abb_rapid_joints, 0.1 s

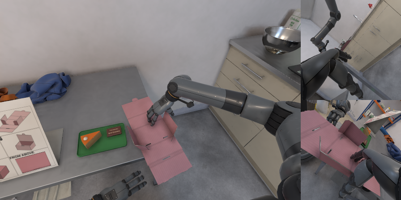R joints 44 56 -56 96 93 -63 -63, 543 -167 824, 9 -11 -99, -15 98 -12, 96, tips 17 -13 122, 29 106 123, 6 107 125, -18 107 121. L joints -25 37 -41 99 -53 29 40, 287 28 718, 35 -47 -81, -17 82 -55, 96, tips 17 13 122, 29 -106 123, 6 -107 124, -18 -107 121. Torso joints 668. Base. Camera 126 -17 1423, 67 -14 -73, -21 -98 0
T_ROB_R: MoveAbsJ [44.4,55.8,-56.0,96.1,93.0,-62.8,-62.6], vmax, fine, tool0;
T_ROB_R: g_MoveTo 96.0;
T_ROB_R: Set_thumb [17.3,-12.8,121.9];
T_ROB_R: Set_index [29.1,106.0,123.5];
T_ROB_R: Set_middle [5.6,107.1,124.6];
T_ROB_R: Set_ring [-18.0,107.0,121.1];
T_ROB_L: MoveAbsJ [-24.7,36.7,-41.2,99.4,-53.5,28.5,40.4], vmax, fine, tool0;
T_ROB_L: g_MoveTo 96.0;
T_ROB_L: Set_thumb [16.7,13.1,121.8];
T_ROB_L: Set_index [29.1,-106.0,123.5];
T_ROB_L: Set_middle [5.6,-107.3,124.4];
T_ROB_L: Set_ring [-18.0,-106.6,120.6];
Set_torso [668.0];
Set_base [0.0,0.0,0.0];

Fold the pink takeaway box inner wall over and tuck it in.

T_ROB_R: MoveAbsJ [44.8,55.0,-57.2,95.4,91.6,-63.0,-61.6], vmax, fine, tool0;
T_ROB_R: g_MoveTo 95.9;
T_ROB_R: Set_thumb [17.2,-12.8,122.2];
T_ROB_R: Set_index [29.1,105.9,123.5];
T_ROB_R: Set_middle [5.6,110.7,125.0];
T_ROB_R: Set_ring [-18.2,107.3,121.4];
T_ROB_L: MoveAbsJ [-23.5,32.8,-42.9,97.6,-54.4,25.0,40.1], vmax, fine, tool0;
T_ROB_L: Set_thumb [16.5,12.5,122.2];
T_ROB_L: Set_ring [-18.1,-106.6,120.6];
Set_base [0.1,0.0,0.0];
